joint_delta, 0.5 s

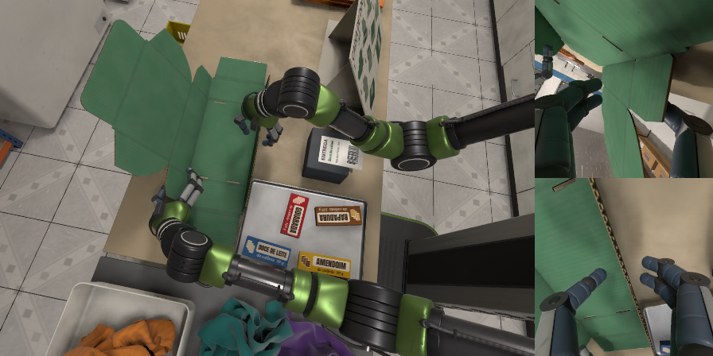R joints -9 27 97 -11 -82 -167, 669 -155 58, 5 -1 -100, -99 12 -5, 43, tips 0 -31 146, 12 31 147, -12 28 147. L joints -3 44 51 31 -47 -125, 822 20 59, 23 -88 -40, 82 40 -42, 53, tips 0 36 146, 12 -35 146, -12 -35 147. Torso joints 497. Base. Camera 590 201 727, 3 -34 -94, -97 -24 5

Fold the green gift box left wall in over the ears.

R500500500500499500481t500511500i500489500m500492500 L500500500500500500499t500500500i500501500m500501500 B500500500
